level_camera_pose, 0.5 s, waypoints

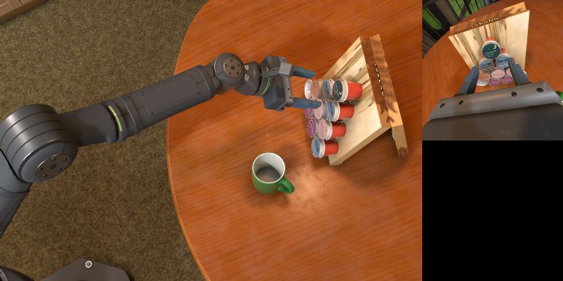R 153 1003 530, 86 50 8, 9 0 -100, 66. Camera 1219, -7 92 38, 100 7 0
R538751383586550508509500400066

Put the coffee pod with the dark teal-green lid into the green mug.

R552755384587549508509500400066
